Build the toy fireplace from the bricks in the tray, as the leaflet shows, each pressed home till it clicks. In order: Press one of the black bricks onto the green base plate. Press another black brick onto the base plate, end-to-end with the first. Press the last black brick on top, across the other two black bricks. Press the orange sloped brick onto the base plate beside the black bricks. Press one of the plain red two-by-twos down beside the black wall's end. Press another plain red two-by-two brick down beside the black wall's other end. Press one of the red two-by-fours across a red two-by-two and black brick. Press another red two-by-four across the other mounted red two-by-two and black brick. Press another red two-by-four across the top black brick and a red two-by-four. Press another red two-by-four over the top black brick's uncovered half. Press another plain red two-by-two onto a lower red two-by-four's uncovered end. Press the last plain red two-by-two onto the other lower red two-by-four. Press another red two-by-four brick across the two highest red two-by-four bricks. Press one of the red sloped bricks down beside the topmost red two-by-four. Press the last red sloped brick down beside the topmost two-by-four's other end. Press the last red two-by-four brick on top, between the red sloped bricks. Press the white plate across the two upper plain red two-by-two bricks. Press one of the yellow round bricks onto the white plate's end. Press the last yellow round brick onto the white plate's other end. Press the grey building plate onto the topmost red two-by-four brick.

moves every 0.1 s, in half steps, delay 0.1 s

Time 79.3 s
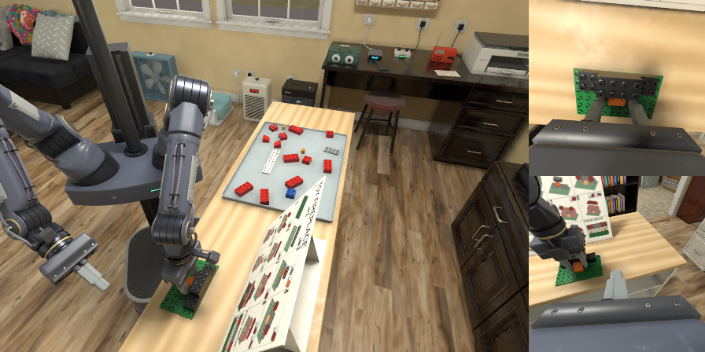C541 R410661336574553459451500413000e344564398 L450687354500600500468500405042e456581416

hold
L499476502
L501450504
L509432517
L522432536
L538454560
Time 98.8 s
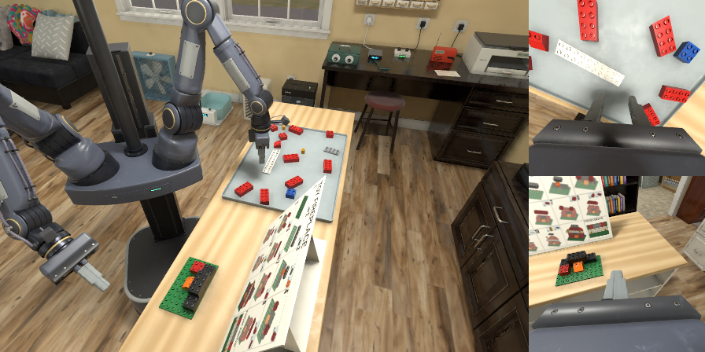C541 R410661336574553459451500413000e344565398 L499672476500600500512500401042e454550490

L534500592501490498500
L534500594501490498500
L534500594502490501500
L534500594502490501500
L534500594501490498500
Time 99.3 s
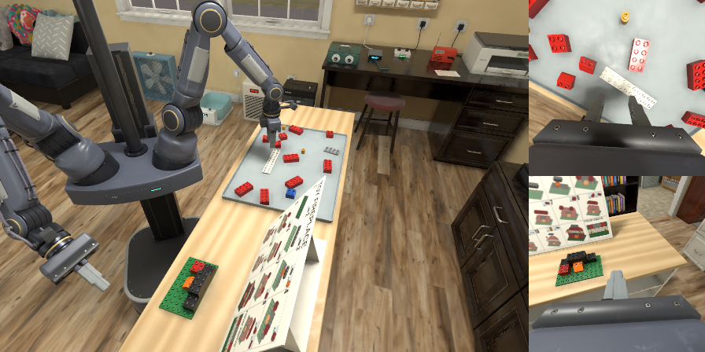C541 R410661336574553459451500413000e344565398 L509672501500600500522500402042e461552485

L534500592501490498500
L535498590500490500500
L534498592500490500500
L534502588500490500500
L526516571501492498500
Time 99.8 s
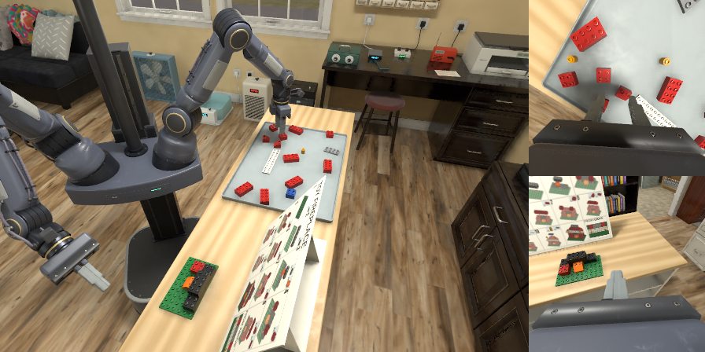C541 R410661336574553459452500413000e344565398 L519672526500600499532500405042e477561482

L516530545501494498500
L508534523
L500528508
L498514501
hold
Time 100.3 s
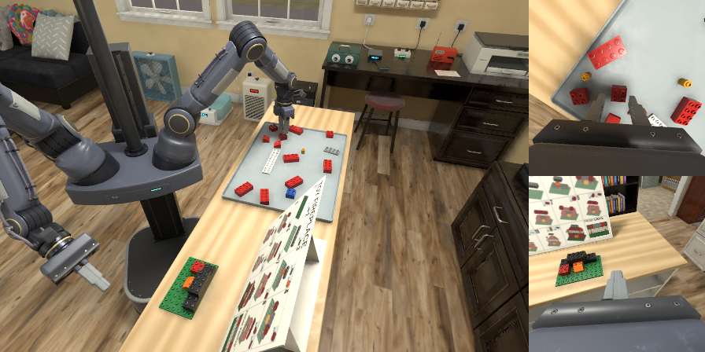C541 R410661336574553459452500413000e344565398 L522680534500600500535500406042e488570486

hold
hold
L499506498
L498516493
L497522495
L498524499
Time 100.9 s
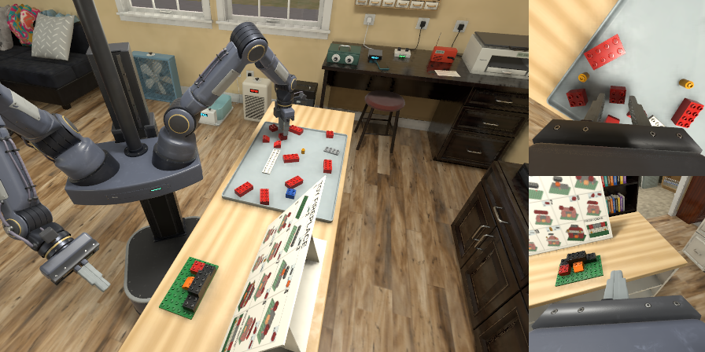C541 R410661336574553459451500413000e344565398 L522682533500600500535500406042e489571486

L498522501
L498514501
L496506501
hold
hold
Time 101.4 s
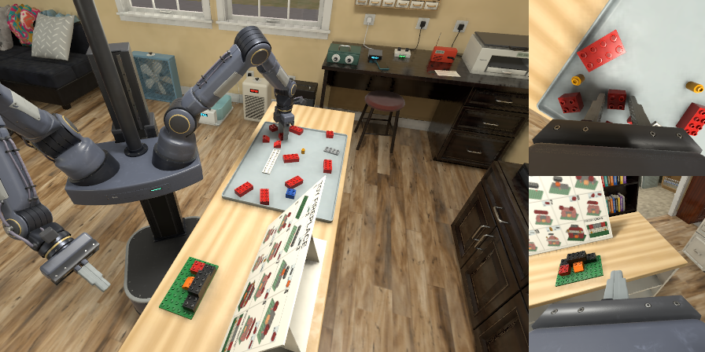C541 R410661336574553459451500413000e344565398 L522687533500600500535500406042e491574486

hold
L498498501500500500460
L498498501500500500460
L498498501500500500460
hold
L499498502500500500469
hold
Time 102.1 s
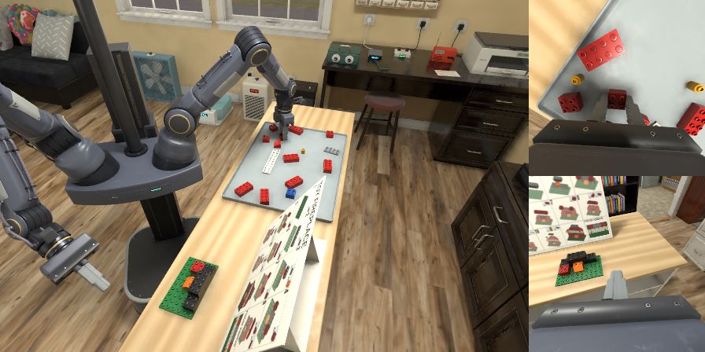C541 R410661336574553459451500413000e344565398 L522687533500600500535500406030e491574486

hold
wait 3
L498474501
L496450499
L491432483
L483430461500504500500
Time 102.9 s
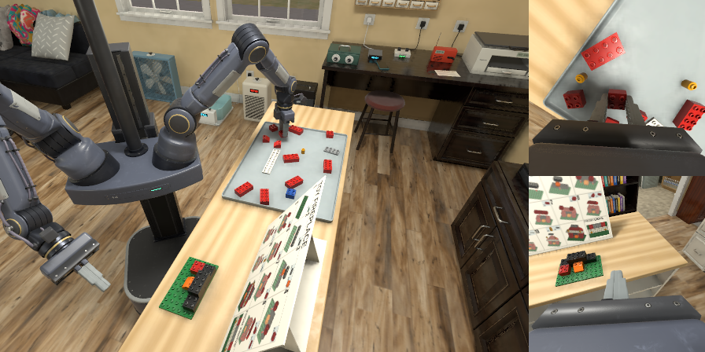C541 R410661336574553459451500413000e344565398 L522682533500600500535500406030e488571485

L472452435500508500500
L465484416500508500500
L461498409499510502500
L458500405499510502500
L457500407500510500500
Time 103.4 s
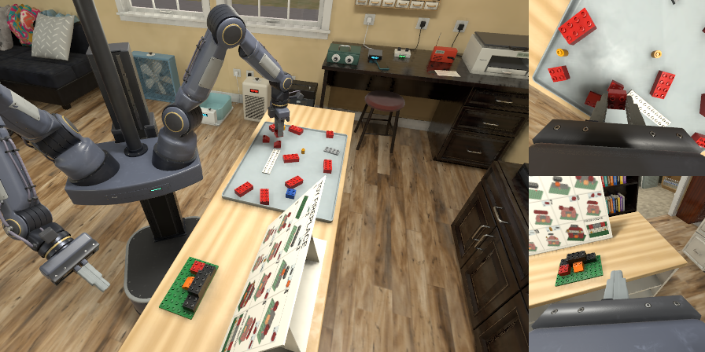C541 R410661336574553459451500413000e344565398 L515672514500600500529500404030e471557482

L457498407498510499500
L459496410498510499500
L457496407500510500500
L459496408499510502500
L459494408498508501500
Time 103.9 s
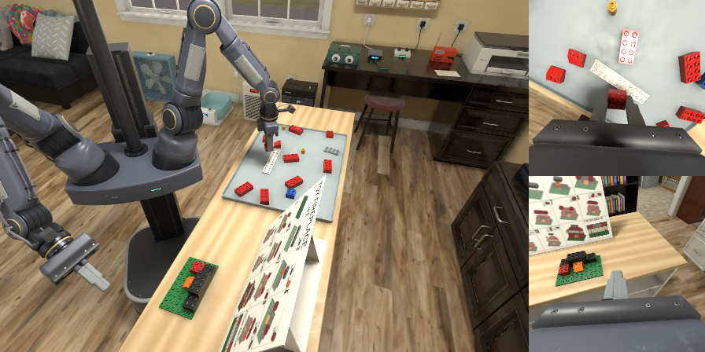C541 R410661336574553459451500413000e344565398 L504672489500600501520500402030e456551488

L459496408498508499500
L459496408500510500500
L459498408500510500500
L460498406498510501500
L459498408498510501500
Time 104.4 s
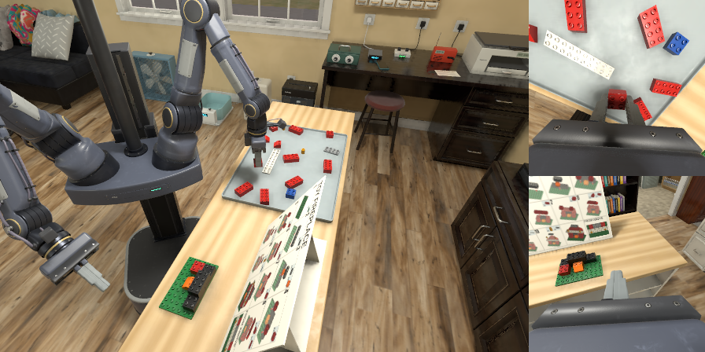C541 R410661336574553459451500413000e344565398 L494671463501600501510501401030e454551491

L459496408500510500500
L459498410500508500500
L458498405498508501500
L459498408498510501500
L461496409498510499500
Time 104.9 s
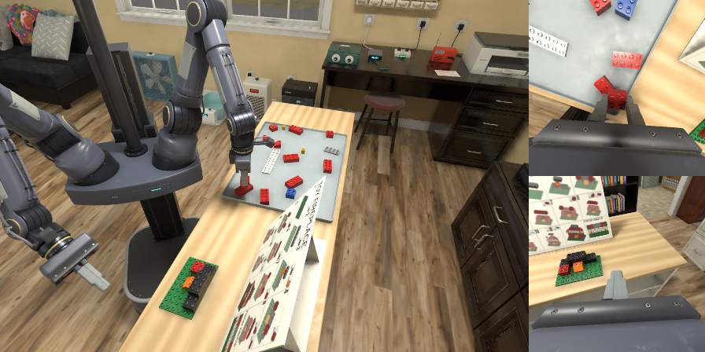C541 R410661336574553459451500413000e344565398 L483671438500600501502501400030e460552482

L459496408500510500500
L460496406499510502500
L461498402498510501500
L462498405498510499500e509518431
L460498406500510500500
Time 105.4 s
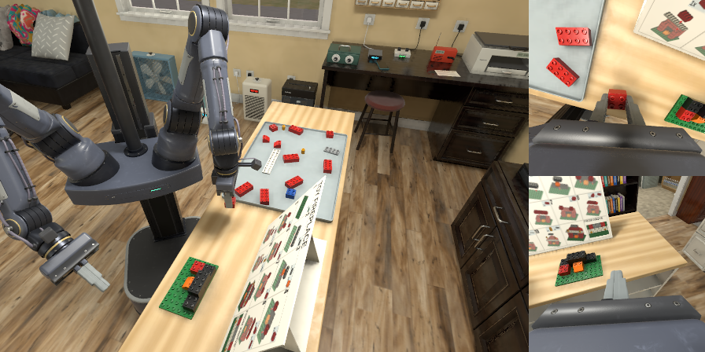C541 R410661336574553459451500413000e344564398 L473670411500600500492500400030e463554464

L458500405498510499500
L461500409498510499500
L463498409500510500500
L462498407499510502500
L462498407498510499500
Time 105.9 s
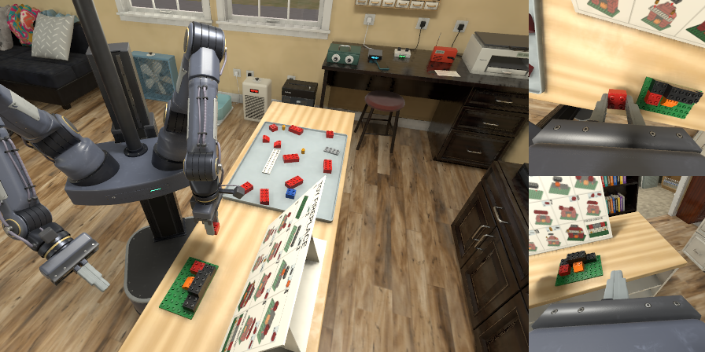C541 R410661336574553459451500413000e344564398 L462670386500600501483501402030e462561445

L461498409498510499500
L457498407498510499500
L459498408498510499500
L462498407498510499500
L465508410498510499500
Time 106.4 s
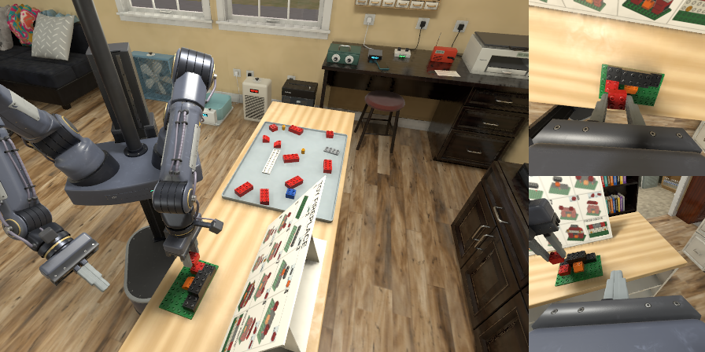C541 R410661336574553459451500413000e344564398 L452670360500600500473500404030e457570426

L468522421498508499500
L479544454
L493556483
L501550498
L501534502499502502500
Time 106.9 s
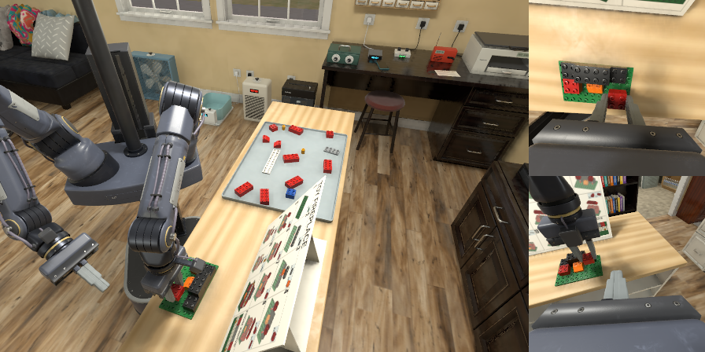C541 R410661336574553459451500413000e344564398 L445679343501600500468500405030e451584412

L501520504
L501506502500500500500
L499498502
hold
hold
